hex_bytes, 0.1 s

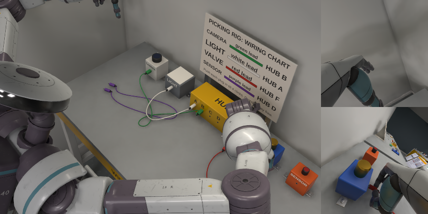R 363 1173 760, 0 100 0, 61 0 -80, 0, tips 24 43 132, 27 71 135, 9 55 79. L -243 933 1465, 1 100 1, 66 0 -75, 119, tips 22 14 152, 30 -130 154, 6 -130 154. Base. Camera 1209, 0 74 67, 100 0 0

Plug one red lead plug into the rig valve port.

8187FE801800800800FFF800800800800800800800800800800800800800800800000800800800800800800800800800800800800
